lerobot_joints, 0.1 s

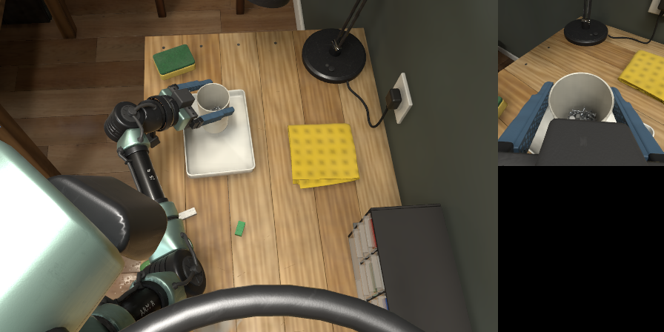R joints 3 33 -68 84 -27 -80 82, 582 249 143, 85 -15 -51, -21 -97 -8, 71. Torso joints 686. Camera 193 -147 1027, 32 25 -91, 65 -76 3
{"j1.pos": 3.1, "j2.pos": 32.6, "j3.pos": -67.5, "j4.pos": 83.6, "j5.pos": -27.3, "j6.pos": -79.8, "j7.pos": 81.6, "grip.pos": 89, "t1.pos": 685.5}

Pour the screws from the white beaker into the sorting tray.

{"j1.pos": 3.2, "j2.pos": 32.2, "j3.pos": -67.7, "j4.pos": 83.3, "j5.pos": -27.7, "j6.pos": -79.4, "j7.pos": 81.9, "grip.pos": 77, "t1.pos": 685.6}
